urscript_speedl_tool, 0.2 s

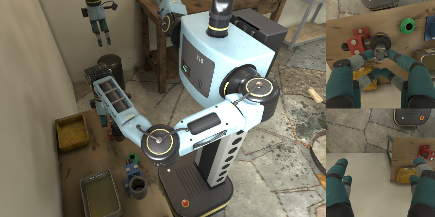R -271 444 866, 0 100 0, 41 0 -91, 112, tips 19 -66 131, 19 66 131, -19 66 131, -19 -66 131. L -200 618 518, 0 100 0, 24 0 -97, 19, tips 19 17 131, 19 -18 131, -19 -5 127, -19 8 127. Base. Camera 778, 0 72 69, 100 0 0

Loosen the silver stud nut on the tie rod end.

speedl(in_tool([0.000, 0.000, 0.000, 0.00, 0.00, 0.00]), a=5) # right
rq_move(0) # right
set_thumb([0.000, 0.000, 0.000]) # right
set_index([0.000, 0.000, 0.000]) # right
set_middle([0.000, 0.000, 0.000]) # right
set_ring([0.000, 0.000, 0.000]) # right
speedl(in_tool([0.002, -0.001, 0.005, 0.00, 0.00, 0.00]), a=5) # left
rq_move(206) # left
set_thumb([-0.003, 0.064, 0.020]) # left
set_index([0.010, -0.090, 0.031]) # left
set_middle([0.000, -0.032, 0.010]) # left
set_ring([0.000, 0.029, 0.009]) # left
set_base([0.000, 0.000, 0.00])
